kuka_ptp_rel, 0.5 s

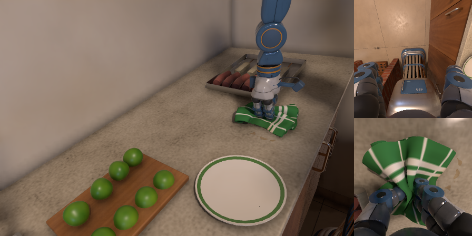R joints 65 12 -14 144 -13 6 -65, 83 -425 933, -1 3 -100, 100 0 -1, 3, tips 0 -18 116, 14 7 119, -15 8 120. L joints -45 43 -29 88 1 61 112, 484 -10 1120, 0 0 -100, 0 -100 0, 115, tips 0 72 116, 15 -71 117, -15 -71 117. Torso joints 255. Camera 681 -220 1318, -62 -58 -53, -62 77 -13

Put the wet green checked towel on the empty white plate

R: PTP_REL {A1 -15.74, A2 1.54, A3 -8.48, A4 -0.25, A5 -0.55, A6 0.11, A7 8.45}
R: GRIP(0.0)
L: PTP_REL {A1 0.10, A2 0.10, A3 0.03, A4 -0.15, A5 0.03, A6 0.05, A7 -0.06}
